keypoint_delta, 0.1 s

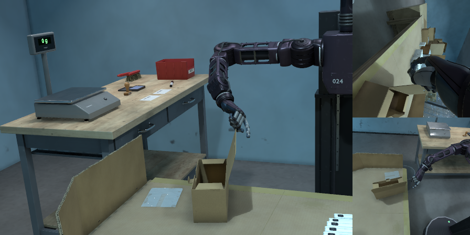R 158 459 1464, -33 73 -59, 87 0 -49, 0, tips 27 65 80, 24 92 102, 5 34 54, -9 31 49, -18 31 46. Camera 640, -2 26 97, 100 8 0

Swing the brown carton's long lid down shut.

R503488497500497496502500500t500500500i500500500m500501500r500500501l501500501
